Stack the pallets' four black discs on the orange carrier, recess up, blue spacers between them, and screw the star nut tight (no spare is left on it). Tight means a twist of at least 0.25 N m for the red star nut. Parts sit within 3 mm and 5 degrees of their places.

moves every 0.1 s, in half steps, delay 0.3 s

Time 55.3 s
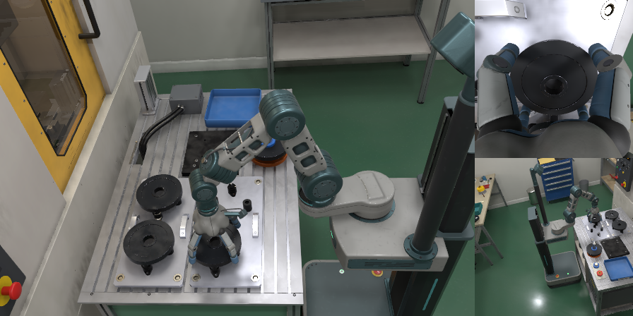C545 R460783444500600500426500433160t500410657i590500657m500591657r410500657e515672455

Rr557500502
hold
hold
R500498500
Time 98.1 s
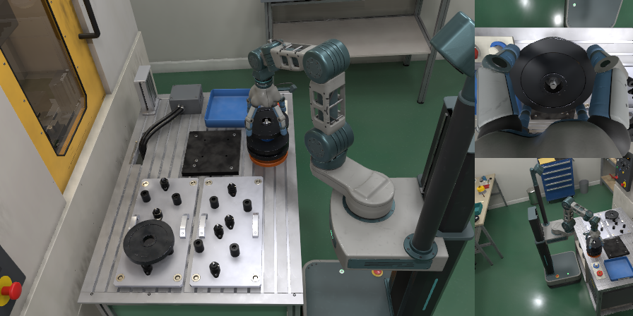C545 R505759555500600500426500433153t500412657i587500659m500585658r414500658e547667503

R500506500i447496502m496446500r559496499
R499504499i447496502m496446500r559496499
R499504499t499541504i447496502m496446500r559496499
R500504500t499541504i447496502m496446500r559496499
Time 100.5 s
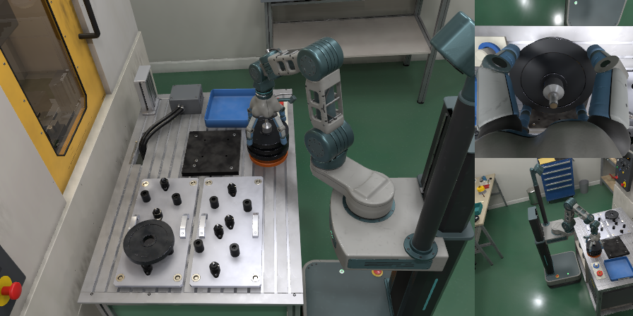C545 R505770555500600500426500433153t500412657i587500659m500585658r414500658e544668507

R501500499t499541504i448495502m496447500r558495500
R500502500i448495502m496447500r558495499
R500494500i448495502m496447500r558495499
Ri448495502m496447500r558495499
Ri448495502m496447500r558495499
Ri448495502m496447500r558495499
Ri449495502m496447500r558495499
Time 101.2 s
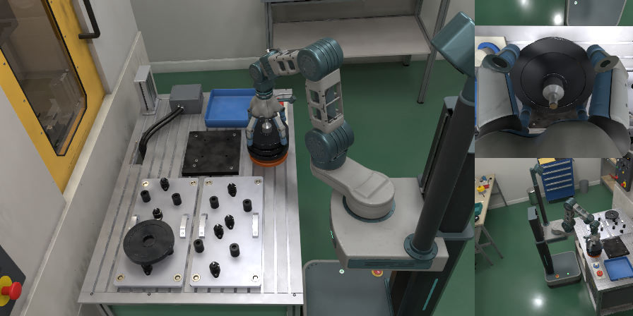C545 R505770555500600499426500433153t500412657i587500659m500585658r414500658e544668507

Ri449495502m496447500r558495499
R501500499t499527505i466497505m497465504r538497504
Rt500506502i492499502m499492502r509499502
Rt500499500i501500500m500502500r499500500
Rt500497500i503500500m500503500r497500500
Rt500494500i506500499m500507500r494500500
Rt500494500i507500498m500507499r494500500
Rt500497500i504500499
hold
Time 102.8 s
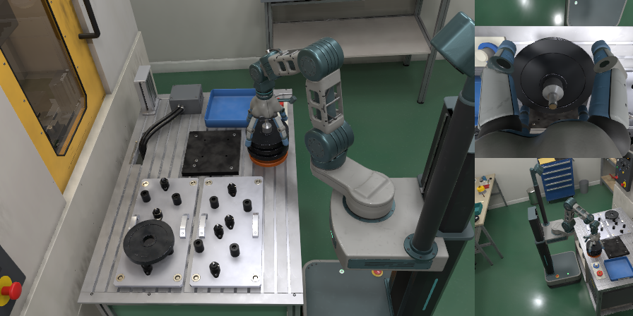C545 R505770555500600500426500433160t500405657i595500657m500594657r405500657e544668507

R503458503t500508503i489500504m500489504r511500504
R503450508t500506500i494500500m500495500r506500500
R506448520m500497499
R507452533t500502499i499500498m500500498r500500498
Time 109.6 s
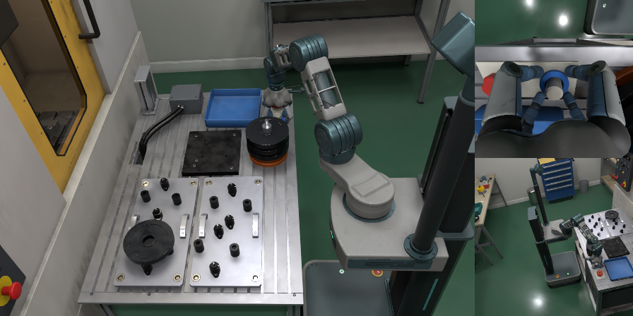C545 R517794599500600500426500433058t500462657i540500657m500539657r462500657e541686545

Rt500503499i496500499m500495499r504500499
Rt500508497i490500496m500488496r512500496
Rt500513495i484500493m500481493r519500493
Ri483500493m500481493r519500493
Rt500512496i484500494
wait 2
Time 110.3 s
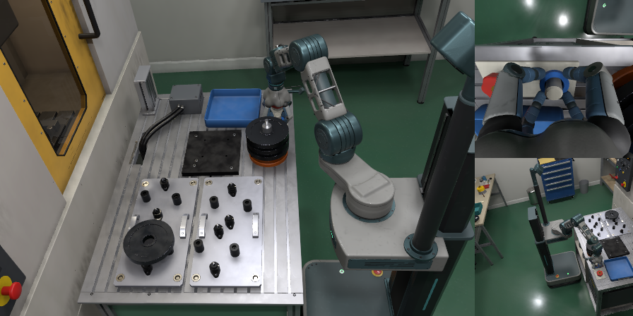C545 R517794599500600500426500433051t500466657i535500657m500536657r465500657e541686545

R500494500
R500486500
R499474499
R500464497
R500452497
R500446500
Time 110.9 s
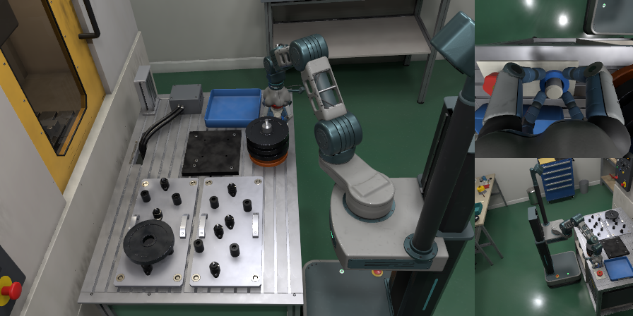C545 R517793599500600500426500433051t500466657i535500656m500536657r465500657e541686545

R500440500
R500436500
R500434500
R501434501
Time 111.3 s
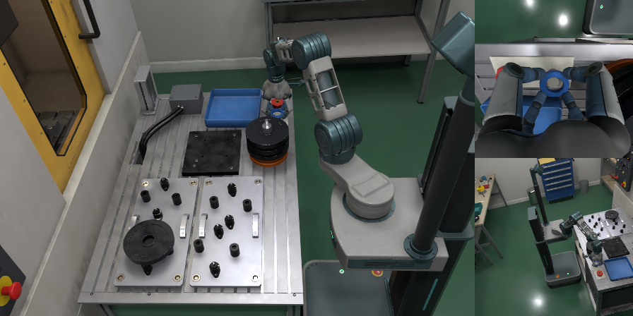C545 R517783598500600500426500433051t500466657i535500656m500536657r465500657e542682541

R500432500
R499430496
R496432487
R492436477
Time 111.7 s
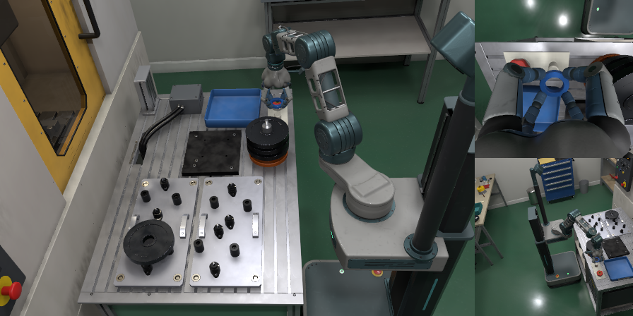C545 R517769598500600500426500433051t500466657i535500656m500536657r466500657e544678537

R490446465
R489454455
R488466445
R485478439
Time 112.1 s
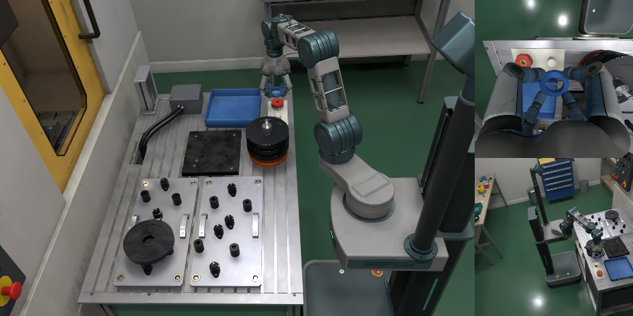C545 R516755596500600500426500433051t500466657i535500656m500536657r466500657e546675531

R482488436
R482492433
R483498435
R485500436
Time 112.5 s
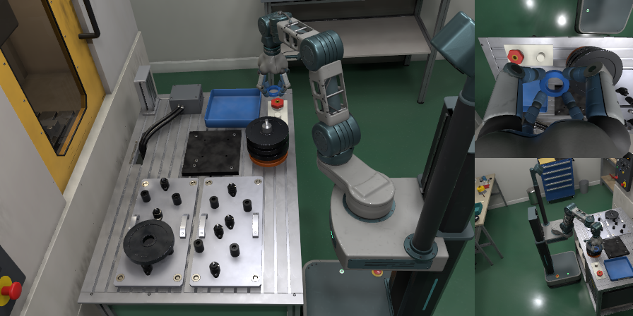C545 R514747584500600500426500433051t500466657i535500656m500536657r466500657e547671521

R483502438
R483502438
R483506441
R486512446
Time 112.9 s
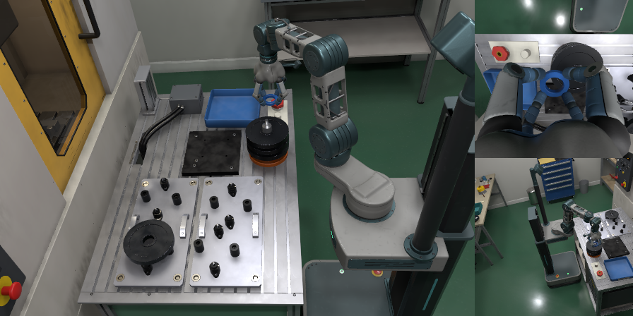C545 R510746570500600500426500433051t500466657i535500656m500536657r466500657e548668510

R490522462
R493528479
R496524493
R499516499
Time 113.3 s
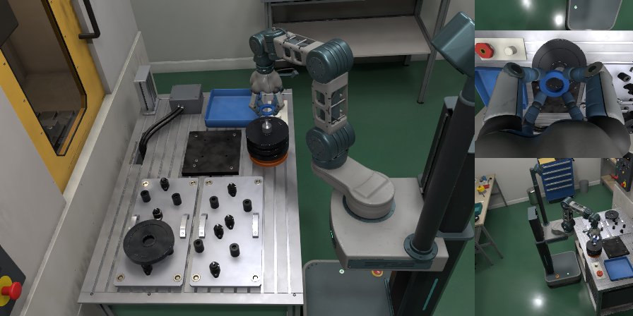C545 R507748558500600500426500433051t500466657i535500656m500536657r466500657e550667501

R500508500
hold
hold
hold
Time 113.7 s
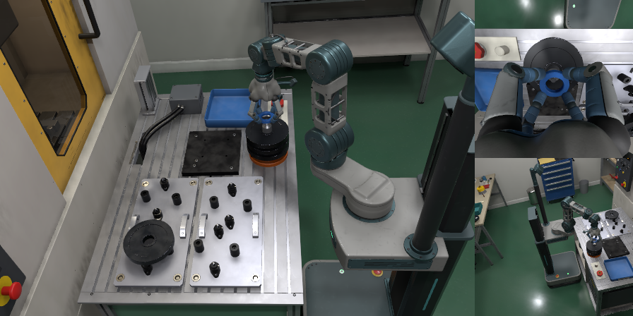C545 R506753555500600500426500433051t500466657i535500656m500536657r466500657e549667501

R500502500
R501506501
R501510501
R501512501t500511497i484501494m499481493r518501493
R500512503
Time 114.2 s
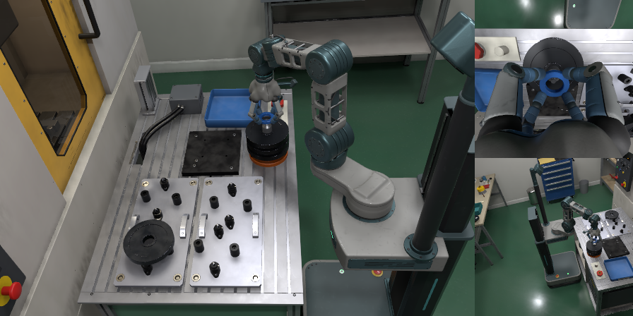C545 R506754555500600500426500433051t500466657i535500656m500536657r466500657e549667501

R500510500
R500510500
R500510500
R500512500i484501494m499481493r518501493
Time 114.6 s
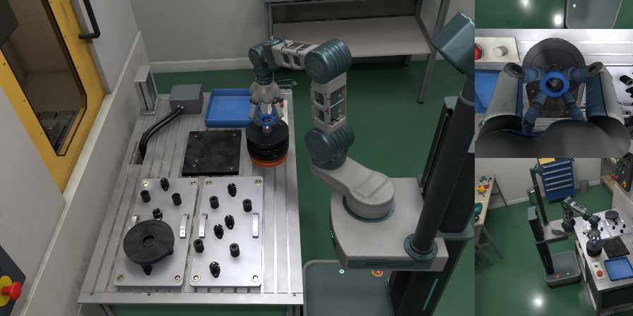C545 R506756555500600500426500433051t500466657i535500656m500536657r466500657e548667502

R500512500i484501494m499481493r518501493
R500510500i484501494m499481493r518501493
R500510500i484501494m499481493r518501493
R500512500i484501494m499481493r518501493
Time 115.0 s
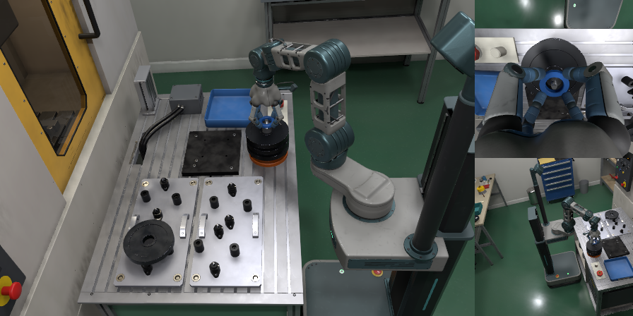C545 R506759555500600500426500433051t500466657i535500656m500536657r466500657e548667503

R500512500i484501494m499481493r518501493
R500510500i484501494m499481493r518501493
R501508499i484501494m499481493r518501493
R501510499i484501494m499481493r518501493
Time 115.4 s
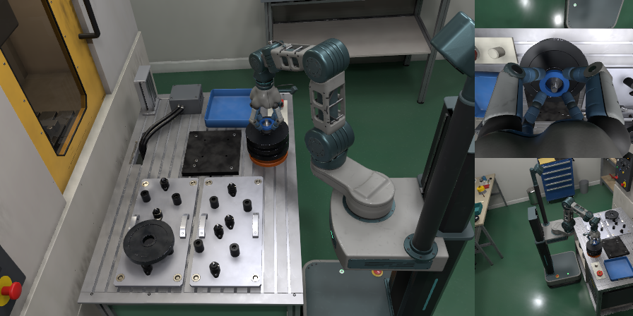C545 R506761555500600500426500433051t500466657i535500656m500536657r466500657e547667503

R500510500i484501494m499481493r518501493
R500510500i484501494m498481493r518501493
R501508499i484501494m498481493r518501493
R501506499i484501494m498481493r518501493
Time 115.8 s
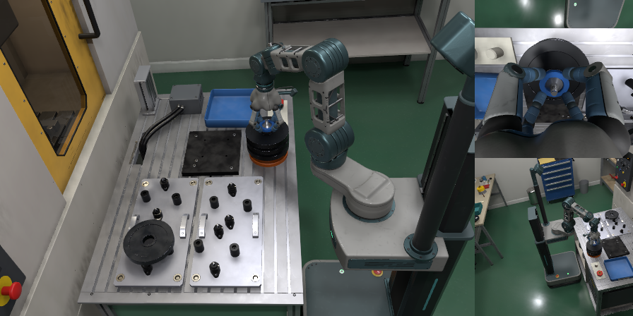C545 R506763555500600500426500433051t500466657i535500656m500536657r465500657e547667504

R500504500i484501494m498481493r518501493
Ri484501494m498481493r518501493
R500502500i484501494m498481493r518501493
R500502500i484501494m498481493r518501493
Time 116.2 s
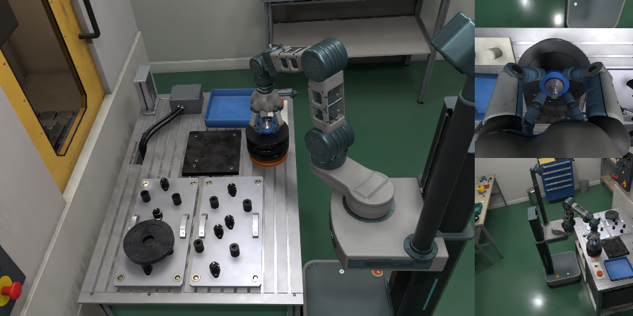C545 R506765555500600500426500433051t500466657i535500656m500536657r465500657e546667505

R500504500i484501494m498481493r518501493
R500504500i484501494m498481493r518501493
R500504500i484501494m498481493r518501493
Ri484501494m498481493r518501493
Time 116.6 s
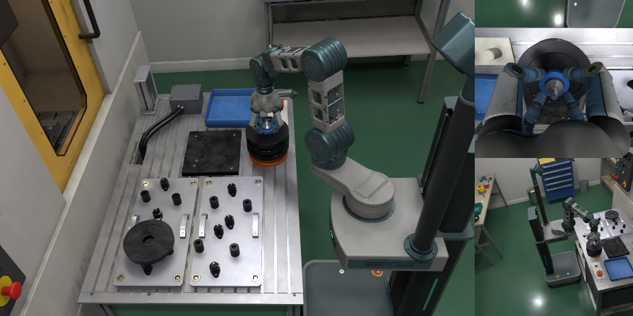C545 R506765555500600500426500433051t500466657i535500656m500536657r466500657e546667505

R500502500i484501494m498481493r518501493
Ri484501494m498481493r518501493
R500502500i484501494m498481493r518501493
Ri484501494m498481493r518501493
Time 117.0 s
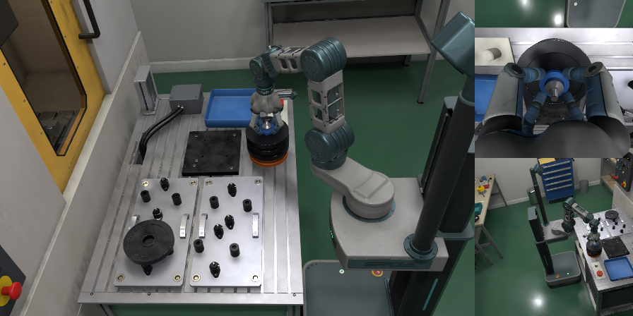C545 R506766555500600500426500433051t500466657i535500656m500536657r466500657e546668505

R499502499i484501494m498481493r518501493
R499502499i484501494m498481493r518501493
R499504499i484501494m498481493r518501493
R500504500i484501494m498481493r518501493
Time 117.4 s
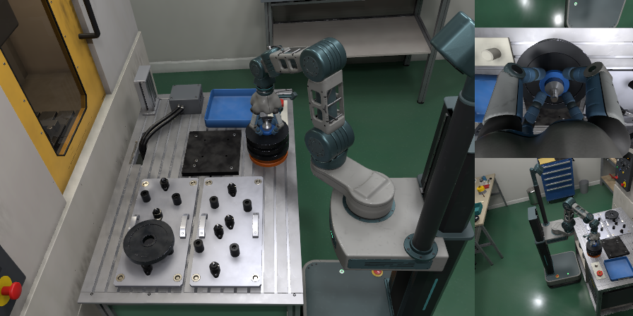C545 R506767555500600500426500433051t500466657i535500656m500536657r466500657e546668505

R500500500i484501494m498481493r518501493
Ri484501494m498481493r518501493
Ri484501494m498481493r518501493
Ri484501494m498481493r518501493
Ri484501494m498481493r518501493
Ri484501494m498481493r518501493
Rt500509497i486501495m498484494r515501494
Rt500504499i494500498m499493498r506500498
R500498500t500499500i501500500m500501500r499500500
Rt500497500i503500500m500503500r497500500
Rt500496500i504500500m500504500r496500500
Rt500492500i508500500m500507500r493500500
Ri505500500m500505500
hold
Rt500499500
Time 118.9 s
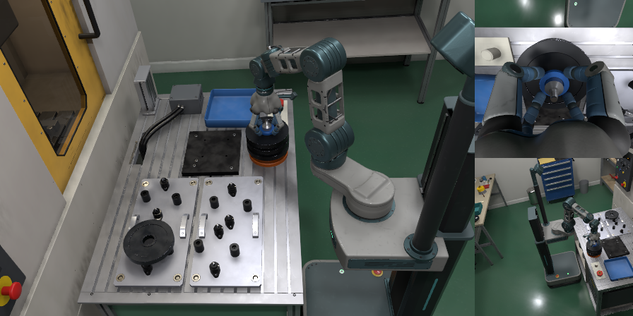C545 R506767555500600500426500433057t500463657i538500657m500539657r462500657e546668505

Ri500500501
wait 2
R500496500t500497500i503500500m500503500r497500500
R500488500t500494500i506500500m500506500r494500500
R500478500i506500500
R501468499t500495500i506500500m500505500r495500500
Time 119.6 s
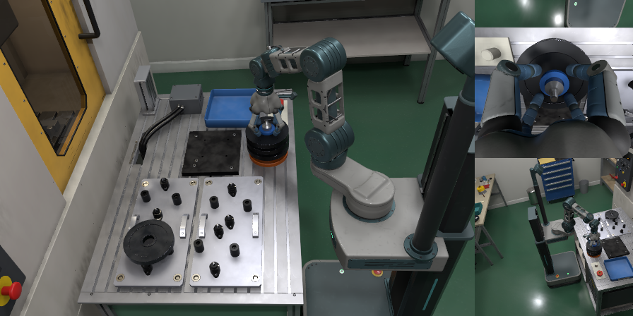C545 R506767555500600500426500433068t500457657i543500658m500544657r457500657e546668505

R501458499t500496500i505500500m500505500r495500500
R500448497t500494500i506500500m500506500r494500500
R493442490t500495500i505500500m500505500r494500500
R480442480t500495500i505500500m500505500r494500500
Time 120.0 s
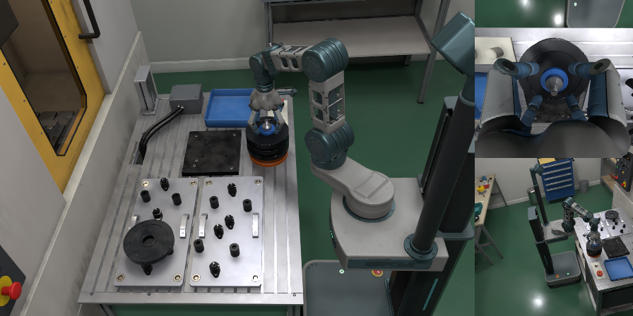C545 R506762555500600500426500433080t500451657i549500658m500549657r451500657e547667504

R463458463t500495500i505500500m500505500r495500500
R449480449t500495500i506500500m500506500r495500500
R444496440t500495500i506500500m500506500r495500500
R442506439t500495500i506500500m500506500r494500500
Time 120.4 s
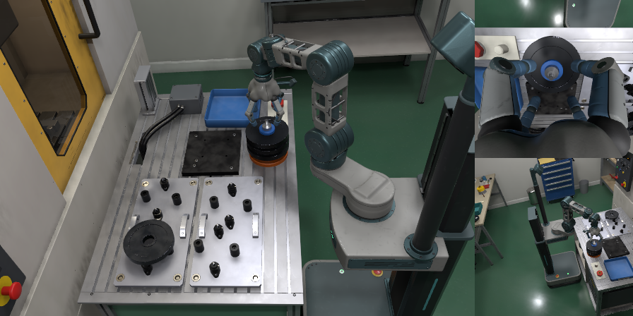C545 R504750553500600500426500433092t500444657i555500658m500555657r445500657e549667499

R442508439t500495500i505500500m500505500r494500500
R445508439t500495500i505500500m500505500r494500500
R447508438t500495500i505500500m500505500r495500500
R447506438t500495500i506500500m500506500r495500500
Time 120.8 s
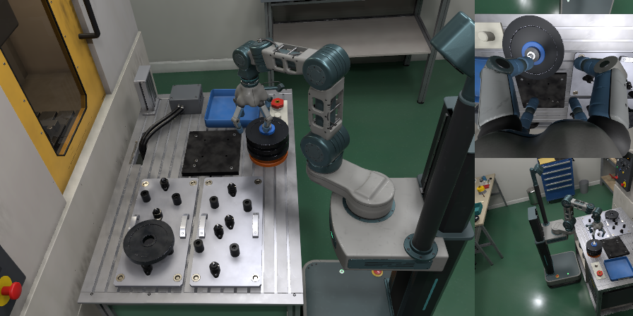C545 R493748541500600500426500433105t500438657i562500658m500562657r439500657e546667495

R442506439t500495500i506500500m500506500r495500500
R439508439t500495500i505500500m500506500r495500500
R441508440t500495500i505500500m500505500r495500500
R441508440t500495500i505500500m500505500r494500500
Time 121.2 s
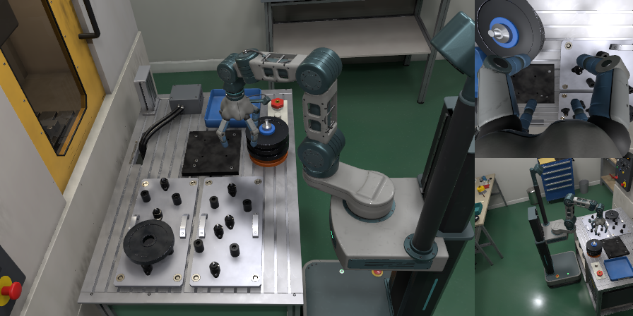C545 R481750527500600500426500433117t500432657i567500658m500567657r432500657e540667491

R442508439t500495500i506500500m500505500r494500500
R442508439t500495500i506500500m500506500r494500500
R441506437t500495500i506500500m500505500r495500500
R442504436t500495500i506500500m500506500r494500500
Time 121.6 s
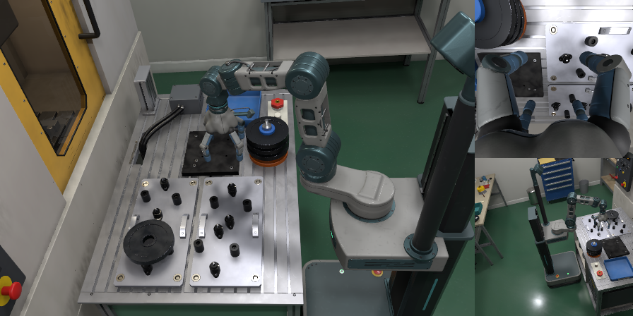C545 R468751514500600500426500433129t500425658i574500658m500574657r426500657e532668488

R444504437t500496500i505500500m500505500r495500500
R444504437t500495500i505500500m500506500r494500500
R444506437t500496500i504500500m500505500r495500500
R444510437t500495500i505500500m500505500r495500500
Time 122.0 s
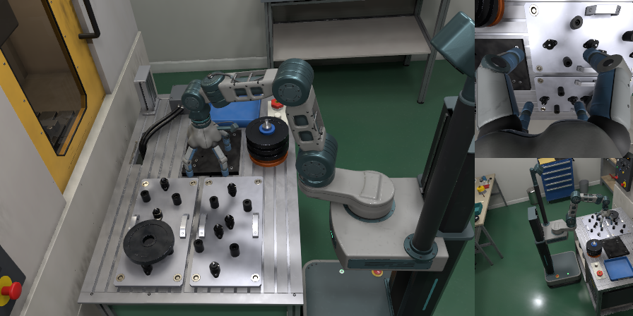C545 R455753501501600500426500433142t500419658i581500658m500580657r420500657e523669483

R445510439t500496500i505500500m500504500r496500500
R445510439t500495500i506500500m500505500r495500500
R444510437t500496500m500505500r496500500
R444514437t500495499i505500499m500505499r495500499
